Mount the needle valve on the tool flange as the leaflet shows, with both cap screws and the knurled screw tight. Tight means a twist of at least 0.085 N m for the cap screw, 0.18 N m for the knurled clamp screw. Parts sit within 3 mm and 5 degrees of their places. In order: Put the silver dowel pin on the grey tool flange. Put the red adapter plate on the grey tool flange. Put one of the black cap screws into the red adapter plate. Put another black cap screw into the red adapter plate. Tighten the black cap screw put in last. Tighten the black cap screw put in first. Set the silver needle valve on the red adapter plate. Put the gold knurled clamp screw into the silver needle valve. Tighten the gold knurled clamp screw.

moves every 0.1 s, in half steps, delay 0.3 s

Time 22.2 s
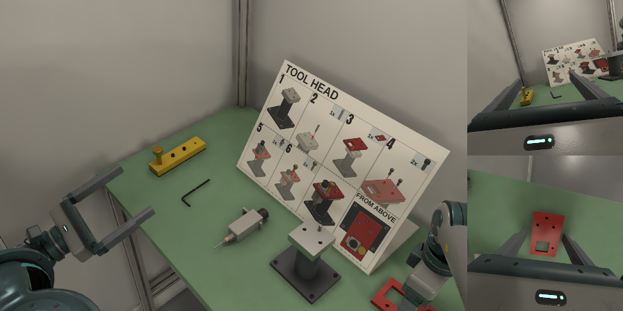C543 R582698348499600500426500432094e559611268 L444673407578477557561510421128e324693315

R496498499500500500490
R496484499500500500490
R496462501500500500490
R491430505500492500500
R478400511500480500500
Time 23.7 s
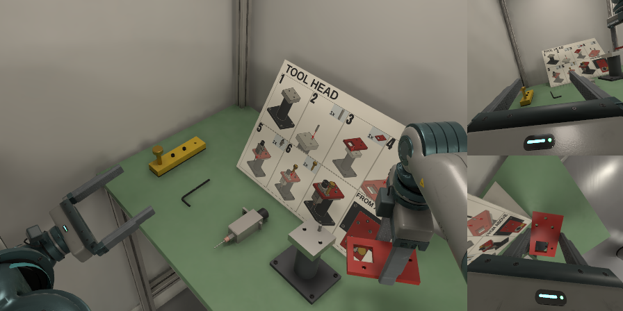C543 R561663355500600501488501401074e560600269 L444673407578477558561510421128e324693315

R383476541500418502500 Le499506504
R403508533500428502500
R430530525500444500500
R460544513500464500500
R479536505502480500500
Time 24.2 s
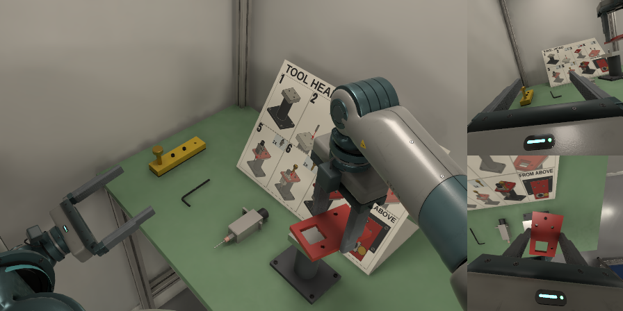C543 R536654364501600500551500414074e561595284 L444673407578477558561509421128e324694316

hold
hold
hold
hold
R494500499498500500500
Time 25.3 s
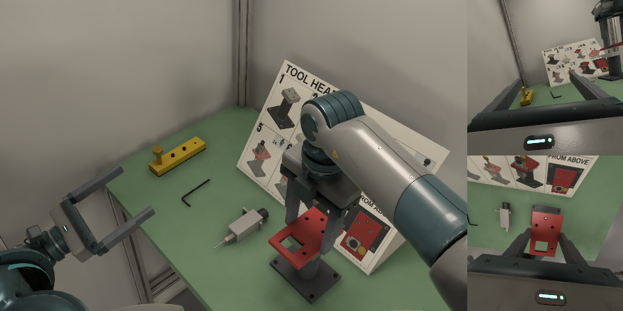C543 R530661366500600500564500423074e561598287 L444673407578477558561510421128e324693315

R498498498498498498500
R499502496
R499506494
R499508494
hold
hold
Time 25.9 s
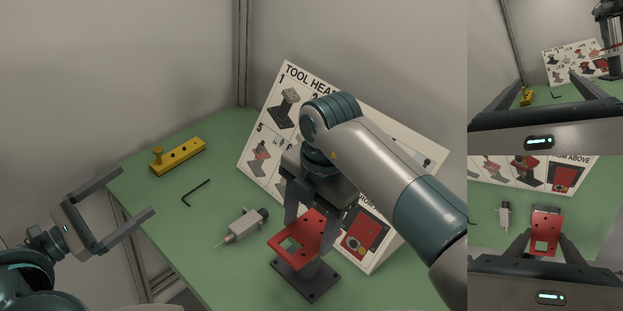C543 R530662365500600499565500424074e561598287 L444673407578477557561510421128e324693315

hold
R496498499
hold
hold
R498506498500502500500
R498512498
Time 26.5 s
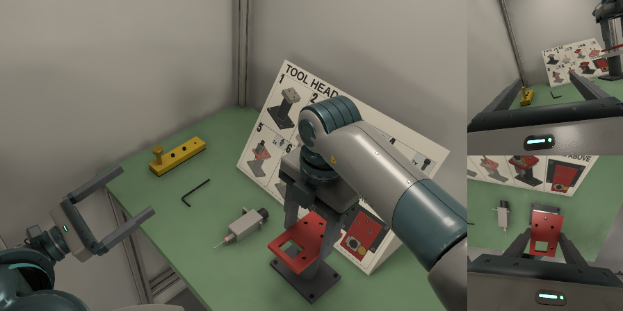C543 R530663365500600499565499424074e561599287 L444673407578477558561510421128e324693315

R498516498
R498514498
hold
R498504498
hold
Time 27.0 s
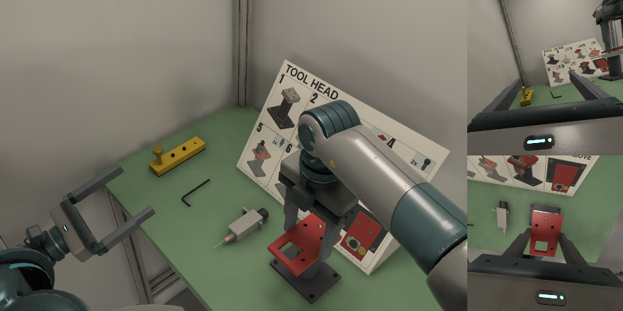C543 R530665365500600500565500424074e561600286 L444673407578477558561510421128e324693315

hold
R498500498500500500514
R498500498500500500510
hold
hold
R496494499
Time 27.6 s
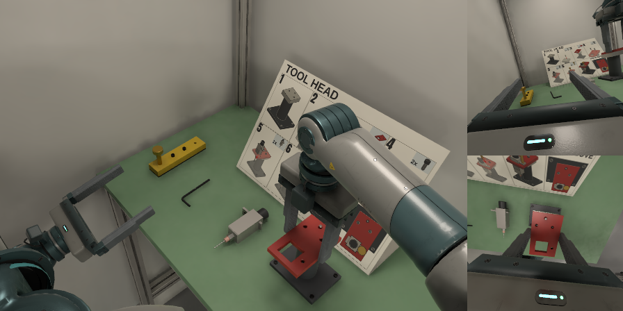C543 R530666365500600500565500424082e561600286 L444673407578477558561510421128e324693315

R496476499
R496452499
R491422509
R481404520
R464402546
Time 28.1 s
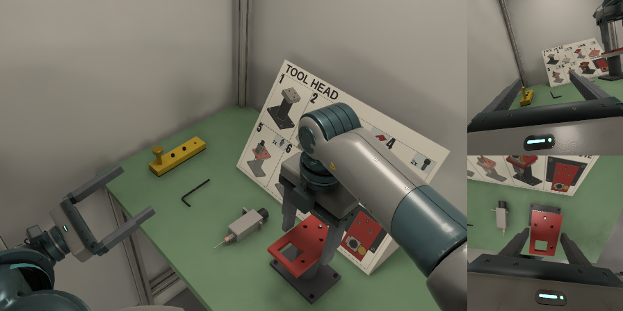C543 R530665365500600500565500424084e561600286 L444673407578477557561510421128e324693315

R446414567
R433440592
R425468605498498500500e476472634
R422494613e469484637
R422512615e464494634
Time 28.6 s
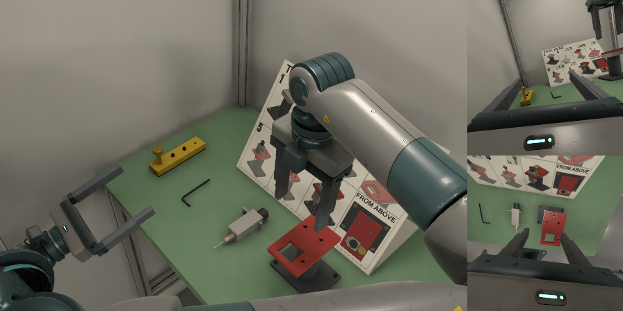C543 R525648372500600500565500424084e560593294 L444673407578477558561510421128e324693315

R420524612502498500500e458506630
R418530610e455512623
R419536608502498500500e449516620
R421538606
R423544607502498500500
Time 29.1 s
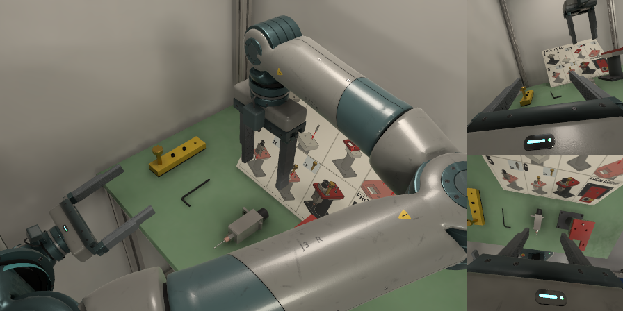C543 R509648395500600499565499424084e554590321 L444673407578477558561510421128e324694315

R425548607
R423552605
R424554601502498500500
R424554599
R426554601
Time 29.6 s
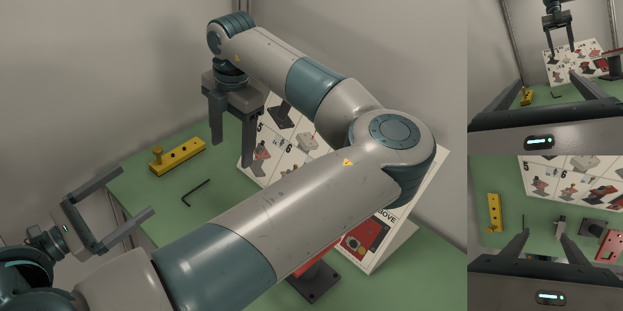C543 R494657417500600499566499425084e543593345 L444673407578477558561510421128e324692315

R422556598502498498500
R422560596
R425562595
R431562596504498501500
R440566589
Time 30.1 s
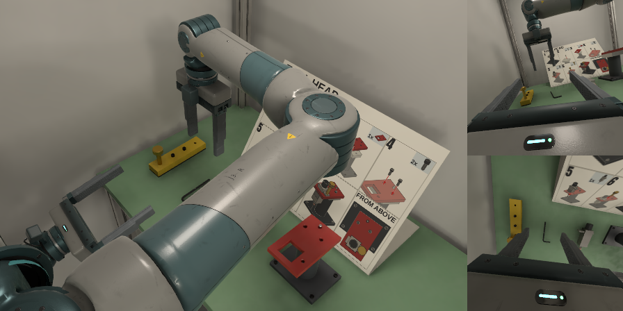C543 R479668437500600498567499426084e526600365 L444673407578477558561509421128e324692315

R451570576
R464564556502498498500
R477552535
R487532518
hold
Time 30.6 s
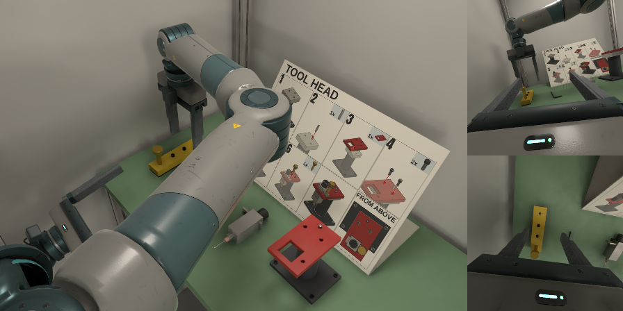C543 R465682455499600498568499426084e505608379 L443673407578477558561509421128e324692315

hold
R502498498502500500500
hold
hold
R502512500502500500460
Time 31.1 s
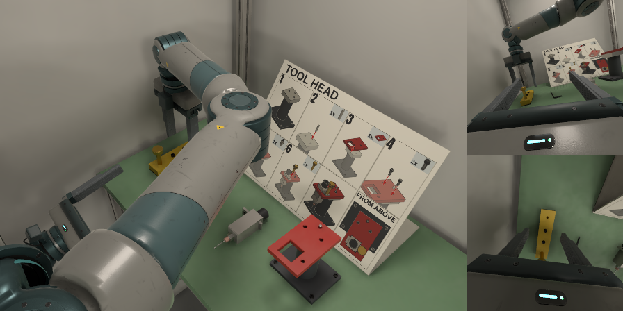C543 R463687459500600499568499427084e498612383 L443673407578477558561509421128e324692315

R502524500502500500460
R502532500502500500460
R500530500
R500520500
R500510498500500500460
